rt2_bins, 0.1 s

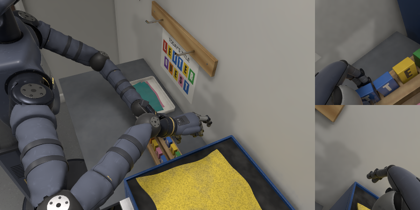R 529 -365 333, 42 1 -91, 91 2 42, 96, tips 15 -12 123, 24 106 124, 7 106 126, -10 40 66, -22 39 59. L 533 -165 68, 3 -10 -99, -100 5 -4, 13, tips 14 -34 124, 23 -62 125, 7 -61 125, -10 -43 56, -22 -42 51. Base. Camera 179 -794 1011, 30 63 -72, 92 -40 4

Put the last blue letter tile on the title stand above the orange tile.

0 128 128 128 128 128 128 0 128 128 128 128 128 128 128 128 128 128 128 128 128 128 128 128 128 127 126 127 128 254 128 128 128 128 128 128 128 128 128 128 128 128 128 128 128 128 128 128
